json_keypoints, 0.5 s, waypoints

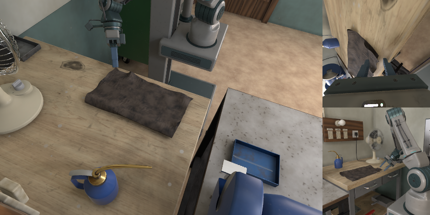R -196 -443 29, 33 -58 -74, -37 64 -67, 40. Camera 162 -979 590, -16 59 -79, 93 37 8
{"arm": {"points": [-236.0, -373.1, 118.4, -184.6, -462.0, 49.5, -206.9, -423.4, 9.2]}}

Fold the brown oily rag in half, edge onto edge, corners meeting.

{"arm": {"points": [-227.2, -387.9, 119.4, -178.4, -472.1, 45.7, -194.6, -443.9, 16.0]}}
